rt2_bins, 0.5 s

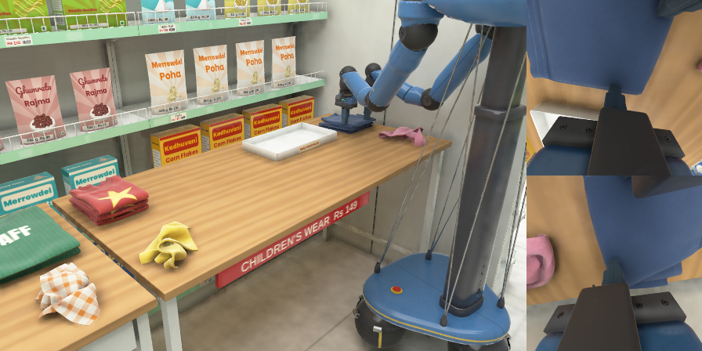R 583 -144 862, 3 3 -100, 99 16 4, 0. L 600 -11 862, 4 -2 -100, -99 -16 -3, 0. Base. Camera -835 1452 1454, 76 -52 -40, -57 -82 -1

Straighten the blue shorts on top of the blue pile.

0 158 94 131 128 128 128 255 146 131 131 128 128 128 255 128 128 128
